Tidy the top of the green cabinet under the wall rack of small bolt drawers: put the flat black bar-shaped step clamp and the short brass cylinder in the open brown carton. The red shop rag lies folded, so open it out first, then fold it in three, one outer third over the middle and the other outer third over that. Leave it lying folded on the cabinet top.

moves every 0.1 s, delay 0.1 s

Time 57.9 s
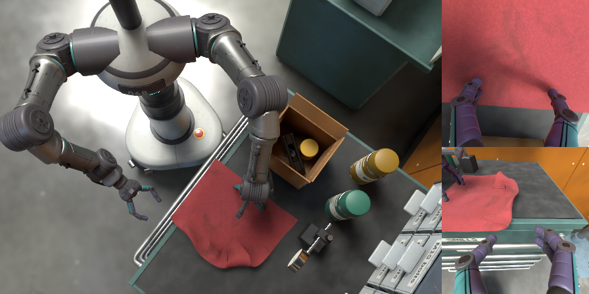C579 R456802271566549443441487420046t500471596i508528597m492528597e402733307 L520812278498600497420501560081t500547596i508455597m492454596e523736325

hold
R516501505500500501500 L498492496498499501500t500498501i500498500m500502501
R532503510 L496482489495496502500t500501501i500495499m500499501
R538503512 L496484484490492503500t500504500i500496500m500496500
R537503512 L496492482485490504500i500498500
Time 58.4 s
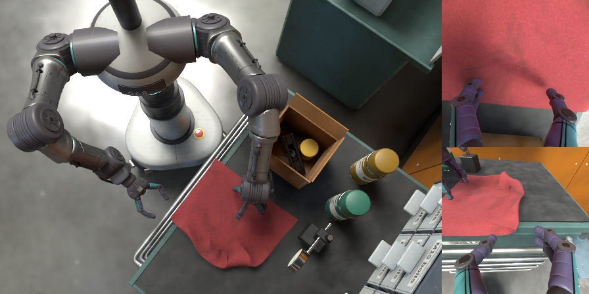C579 R463803273565550443441487420046t500471596i508528597m492528597e409733307 L519808276497600493419502558080t500545597i508453597m492455597e522735326

R537503512500501500500 L496497480482488506500t500503499
R537503512 L497499480482488506500
R535504512499500500500e528508506 L497499480482488506500
R531506510e520513501 L496499480482487506500
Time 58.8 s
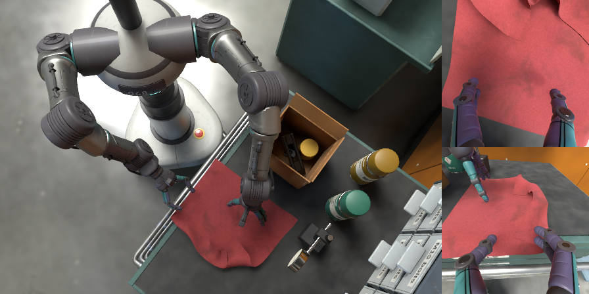C579 R480804278565550443440487421046t500471596i508528597m492528597e425734310 L518806267493594468410507542083t500550596i508450597m492451597e523734327

R523509507e511515497 L496499480482487506500
R516511505e506516495 L496501480483488505500
R511510503e504515495 L494504481484489505500
R507509502e502512496 L492507483486491504500
